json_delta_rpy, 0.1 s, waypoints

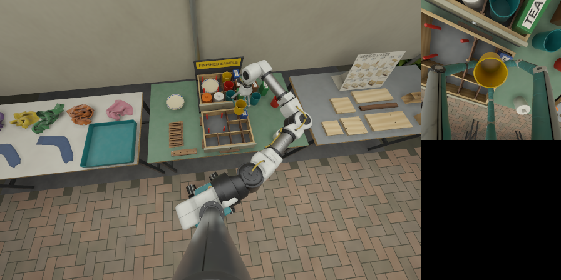R 495 -501 214, 0 -1 -100, -44 -90 1, 72, tips 0 -42 199, 37 21 199, -37 22 199. Base. Camera 45 -37 1081, 32 -15 -93, -44 -90 -1

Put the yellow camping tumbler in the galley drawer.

{"arm": {"position": {"x": 15.8, "y": 30.9, "z": -34.6}, "rotation": {"roll": 0.4, "pitch": -0.1, "yaw": 0.3}, "grip": 0.33, "thumb": {"thumb_x": 0.0, "thumb_y": 18.8, "thumb_z": -3.0}, "index": {"index_x": -24.6, "index_y": -15.1, "index_z": -5.9}, "middle": {"middle_x": 24.4, "middle_y": -15.7, "middle_z": -5.9}}, "base": {"forward": 0.0, "left": 0.2, "turn_left": 0.0}}
